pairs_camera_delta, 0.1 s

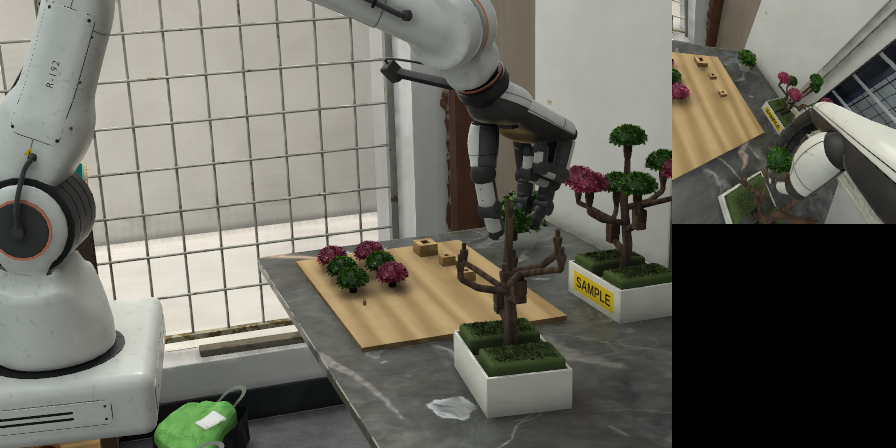R 233 -9 1255, 7 97 25, 73 -22 64, 45, tips 21 31 177, 33 97 178, 9 98 178, -15 60 80, -31 59 72. Base. Camera 544, -6 -96 -27

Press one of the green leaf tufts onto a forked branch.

position x=+2 y=+7 z=+2 rotation rx=-0.3 ry=+0.1 rz=-0.4 grip=-15 thumb thumb_x=+1 thumb_y=+16 thumb_z=-3 index index_x=-1 index_y=-7 index_z=-1 middle middle_x=+0 middle_y=-8 middle_z=-3 ring ring_x=+0 ring_y=+0 ring_z=+0 little little_x=+1 little_y=+0 little_z=+0 | base forward=+0 left=+0 turn_left=+0.0
